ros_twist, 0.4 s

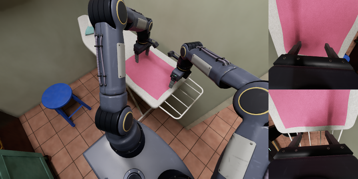R 464 178 952, 0 0 -100, 100 2 0, 84. L 467 451 939, 0 -1 -100, -100 -1 0, 84. Camera 19 51 1536, 35 37 -86, 73 -69 0

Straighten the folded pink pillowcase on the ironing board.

right_twist: {linear: {x: 0.016, y: 0.064, z: -0.080}, angular: {x: 0.00, y: 0.00, z: 0.00}}
right_gripper: {position: 0.084}
left_twist: {linear: {x: -0.001, y: 0.116, z: -0.064}, angular: {x: -0.01, y: 0.00, z: 0.00}}
left_gripper: {position: 0.084}
